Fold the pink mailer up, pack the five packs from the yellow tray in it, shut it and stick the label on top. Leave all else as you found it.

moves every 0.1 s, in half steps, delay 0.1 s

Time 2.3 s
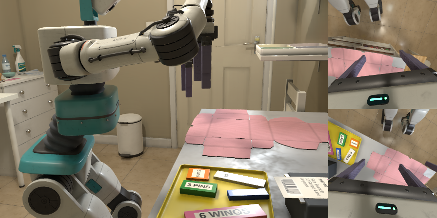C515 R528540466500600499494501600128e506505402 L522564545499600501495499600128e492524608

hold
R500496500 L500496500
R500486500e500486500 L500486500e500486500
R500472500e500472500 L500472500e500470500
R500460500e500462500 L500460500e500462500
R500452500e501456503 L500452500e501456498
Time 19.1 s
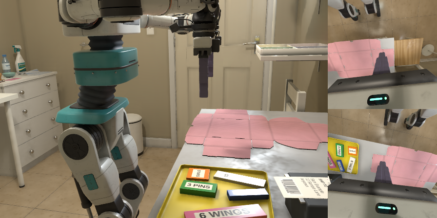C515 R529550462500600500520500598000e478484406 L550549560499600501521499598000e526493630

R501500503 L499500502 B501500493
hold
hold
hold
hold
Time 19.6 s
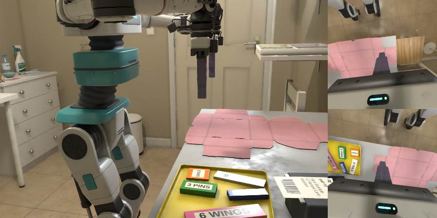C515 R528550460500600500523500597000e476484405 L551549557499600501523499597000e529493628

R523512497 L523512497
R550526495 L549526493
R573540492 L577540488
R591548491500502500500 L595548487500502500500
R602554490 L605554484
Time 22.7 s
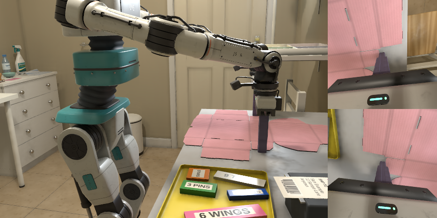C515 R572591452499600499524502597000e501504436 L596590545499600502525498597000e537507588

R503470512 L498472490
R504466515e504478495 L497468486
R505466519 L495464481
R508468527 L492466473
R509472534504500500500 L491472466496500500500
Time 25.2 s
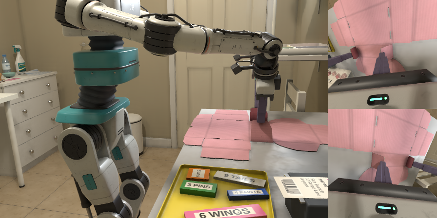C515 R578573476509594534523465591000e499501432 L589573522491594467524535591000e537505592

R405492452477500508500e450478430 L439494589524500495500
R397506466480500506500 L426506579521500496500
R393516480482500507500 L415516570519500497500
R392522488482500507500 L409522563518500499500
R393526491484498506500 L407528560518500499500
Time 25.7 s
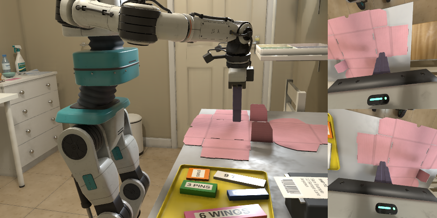C515 R550571464504599512525488596000e484496412 L570570545497599488525512596000e531504619

R393530491484498506500 L409530559516500498500
R398542493487500505500e465504476 L413540554513500499500
R411550499491500505500e470510483 L421550546511502500500
R443540501496500505500 L449540528506502501500
R474522500 L477522512504500502500
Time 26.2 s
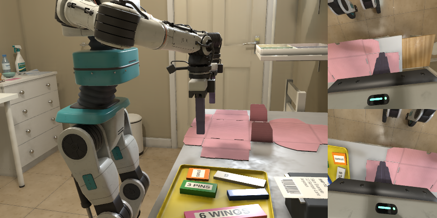C515 R525580463501600500525499597000e476497407 L549579559500600500525500597000e524506630

R494508499 L494510504
hold
R500500500
hold
R500504500 L501504498
R496522505 L501520498
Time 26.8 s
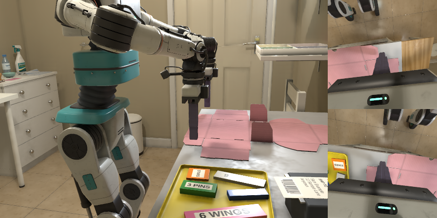C515 R521583463499600500524500597000e475499406 L546583560499600501525499597000e523507631

R492540509500502500500 L503538499500502500500
R494540508 L503540499
R500530504 L499530497e500506496
R502516510 L497518492
R504506515 L497506486
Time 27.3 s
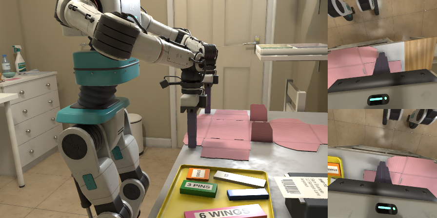C515 R521591464499600500525500597000e475503408 L546590560499600501526499597000e523510630

R504504515 L498502484
R504500515 L498498488
R502496510 L500494496
R502488510 L499488497
R503478508 L498478495
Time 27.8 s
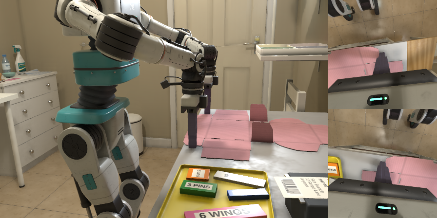C515 R521591466499600499526501597000e477503409 L546590558499600502526498597000e524510628

R502470510 L498470490
R503468514 L497468486
R505466519 L495468481
R508468527 L491468474
R509472534 L490472467496502500500
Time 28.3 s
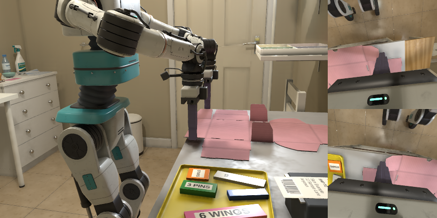C515 R521583468499600499525502597000e479500409 L546582557499600503526498597000e526507627

R510480542515500496500 L490480458485502504500
R513488549527500492500 L488490451473500508500
R514500554534500491500 L486500448466500509500
R511500544534500491500 L489500456466500509500
R511498544537500490500e465508480 L487496455464500508500
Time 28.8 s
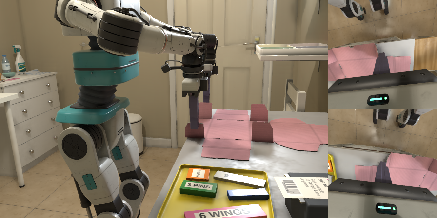C515 R524579477503599513526486596000e477501408 L543579547495599487526514596000e524508628

R513502545535500489500 L487502455464500508500
R513512545528500490500 L489512456471500507500e486512511
R513520545520500494500 L490518457478500506500
R511528540512500498500 L492528459
R510534533 L491534466
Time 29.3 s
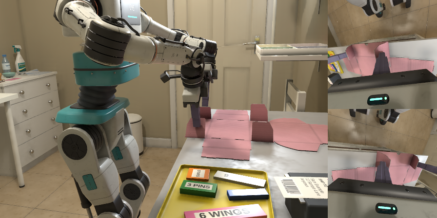C515 R527581489511591540523458588000e471506406 L540580535488591460524542588000e520512632

R508534523 L493534475
R504528515 L496528485
R503516508 L499516493
R501500503 L499500497
R498470499 L499470502
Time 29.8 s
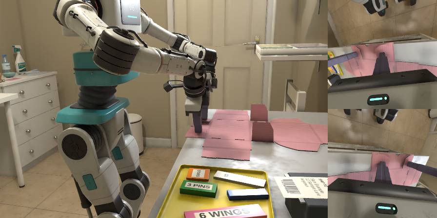C515 R529588495511590542523457587000e475510410 L539588529488590459524543587000e521517627

R497440492498500499500 L499438506
R492422473488500502500e503452484 L506422527510500498500
R488422453480500506500e508444486 L512422547522500494500
R495442437477500508500e505452489 L527442558525500493500
R504468425478500506500 L540468563521500496500
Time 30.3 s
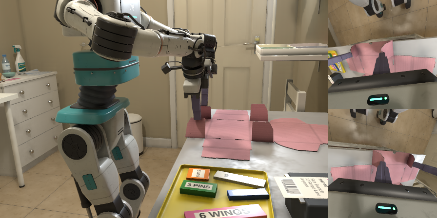C515 R527573490510593534524464590000e475501407 L540572535490593466525535590000e523509630

R512486418480500506500 L550486565521500496500
R517500416482500507500 L555500563519500495500
R521512416482500505500 L560512563517500496500
R523520416483500504500 L562520564517500496500
R523524416483500504500 L562524562517500496500
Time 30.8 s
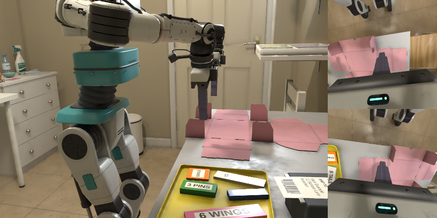C515 R531569468504598517525483595000e473496405 L553569552494598484526517595000e524503632

R523526416485500504500 L562526562516500494500
R525526417485500504500e504494502 L563526560516500494500e507492494
R522528418485500504500 L561528559515500496500
R521534431488500502500 L553536549511500496500
R517540446493500501500 L542542538506500496500
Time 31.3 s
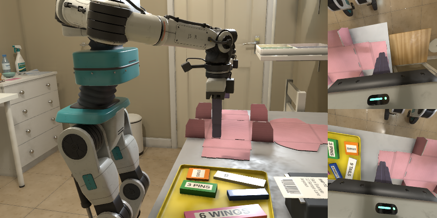C515 R537576445500600503526497597000e473495405 L571576569498600498526503596000e526502630

R512530468496500500500 L525532522
R506516485 L511516509
L504504502
hold
R500500500
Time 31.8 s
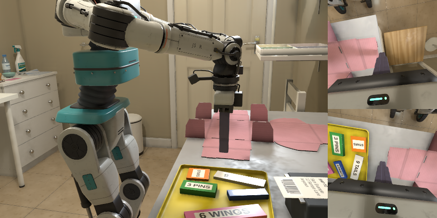C515 R540583437499600500525501597000e474497405 L577583574499600501526500596000e526504629

hold
R500504500 L502504501502500501500
R501522503 L501522503
R504538506 L499538502
R505540504 L499540502
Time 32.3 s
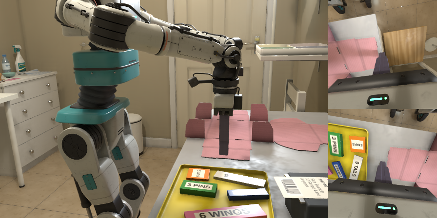C515 R540586437499600500526501597000e474498406 L577586575499600502526499596000e526505628

R503530503 L501530498
R503516508 L500516491
R504506515 L496506485
R504502515 L495502487
R502500512 L497498492
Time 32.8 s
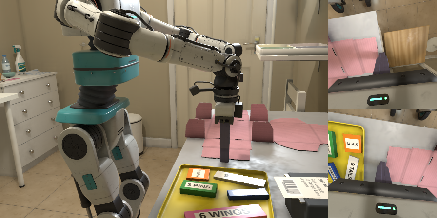C515 R541591438499600499526501597000e476501408 L577591573499600502526498596000e526507626

R499494506 L500492496
R500486504 L499486497
R502476505 L498478495
R503468508 L497470492
R504462515e503480497 L497462486
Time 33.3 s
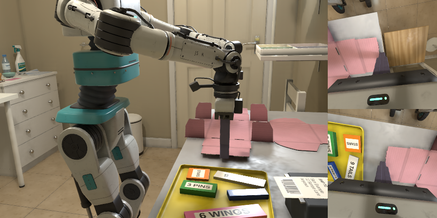C515 R541588439499600499526501597000e476500408 L577587573499600502526498596000e526507626

R506458522e507478499 L496458479
R508456532 L492458468e509482495
R510460542503498499500 L488458458e511484490
R514466552 L486464446e515486480
R516472559 L486472442497500501500e516494472
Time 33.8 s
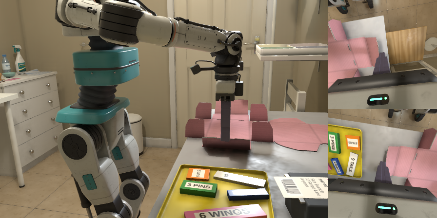C515 R542577445499600498526502597000e479495408 L575576567499600502526498597000e528503625

R517484566 L484486436
R517498566 L485498435
R517512562 L487512435
R515514550 L487516449
R503506508 L499508493
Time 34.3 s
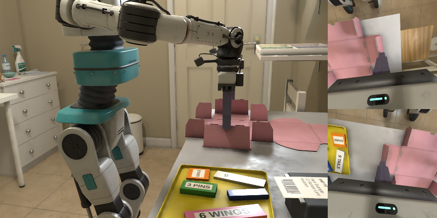C515 R547575462499600499525501597000e488496415 L571574550499600502526499597000e533503616

R490496463 L510496537
R483494443 L515490557
R486494446 L512490553
R495480465 L501476538
R506464485500498500500 L485460515501504498500
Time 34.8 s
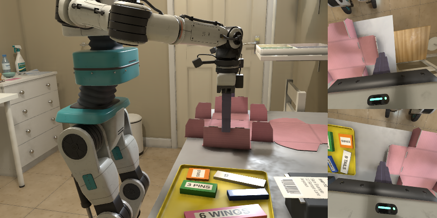C515 R544574452500600500525501597000e483496411 L573573560499600501526499597000e531502621

R523454497498486499500e515474506 L458458482502522496500e500480509
R538454499496472498500 L433470453504538495500e508486492
R548468505494458498500 L419482430504550495500e515498470
R554484512494450498500 L413490419504556495500e521500457
R555488515494448498500 L412492416505558493500e524502445
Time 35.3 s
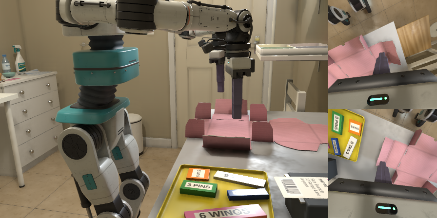C515 R553563452501600497500503600000e487490414 L557564549504600503554495584000e531499621

R555488515494448498500 L412492416505558493500
R554488517495446496500 L412494416505558493500
R553492519495446496500 L415494415505560493500
R548498521493444495500 L422498409505560493500
R541506526493442495500 L428504404502560494500
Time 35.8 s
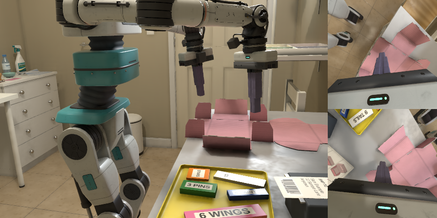C515 R568561457506600494451508587000e497489424 L533562526514599503590486541000e538500601

R530516532493442495500e519500528 L437508399502560494500
R523524538495444496500e514504523 L445512396503560493500
R519528537495444496500e511510520 L444520393503558493500
R517528536495444496500e511514520 L441528400502552494500
R515522531495452496500e508510517 L448544429502534496500
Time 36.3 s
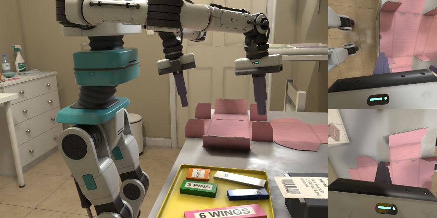C515 R575566466512599494414513548000e502490432 L517566498520598498597480486000e536500571

R512516527495462496500 L459558465499516497500
R508512517499476497500 L474548484
R503506508501490498500 L490524493
R501502503500498500500 L496510498
hold
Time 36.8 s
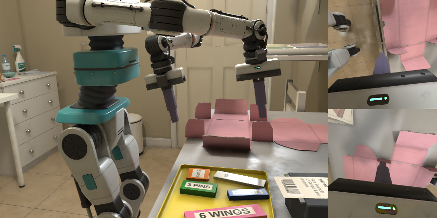C515 R578570471516599496405516525000e503492435 L509576490522597496594478475000e531505559

hold
hold
R500500500500500500540 L500500500502500501530
R500500500500500500540
R500500500500500500540 L501498498500500500500
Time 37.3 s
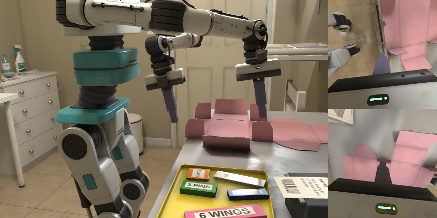C515 R578570471515599495405516525000e504492436 L508577490521598496594478475000e531506559

R500500500500500500540
R500500500500500500540 L500500500
R500500500500500500540
R500500500500500500540
R500500500500500500527
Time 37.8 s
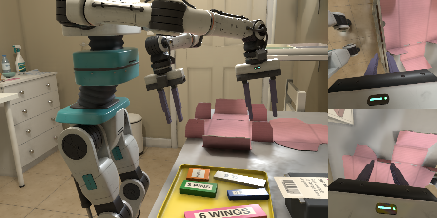C515 R578570471515599495405516525071e504492436 L509577490522598496594478475030e531506559

hold
hold
R500504500 L500502500
R500530500 L504510500
R499558502 L507520499
R497564501 L507520499
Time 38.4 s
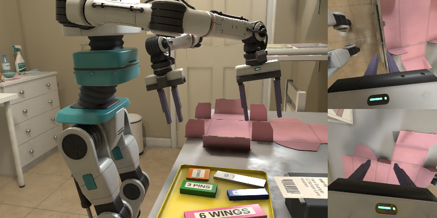C515 R578572471515599495405516525088e504494436 L509578490522598496594478475030e531506559

R494554504 L507516499
R482534505 L512510497
R470516509 L519506495499500497500
R471500507 L522498494
R467496510e491490481 L528490495498498495500
